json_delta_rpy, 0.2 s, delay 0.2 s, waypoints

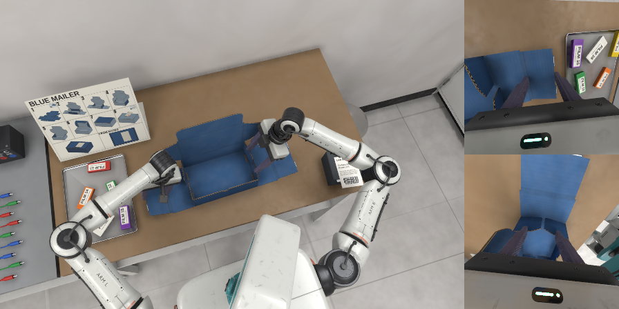R 465 -174 85, 2 37 -93, -100 0 -2, 75. L 464 191 40, 0 28 -96, 0 96 28, 69. Base. Camera 97 40 1181, 35 -12 -93, -31 -95 1

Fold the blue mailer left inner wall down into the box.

{"right": {"position": {"x": -0.4, "y": -1.9, "z": -24.6}, "rotation": {"roll": -1.5, "pitch": 1.0, "yaw": 0.1}, "grip": 0.60}, "left": {"position": {"x": 1.9, "y": 12.0, "z": -22.0}, "rotation": {"roll": -22.8, "pitch": 0.3, "yaw": -0.1}, "grip": 0.52}, "base": {"forward": -0.5, "left": 0.0, "turn_left": 0.0}}
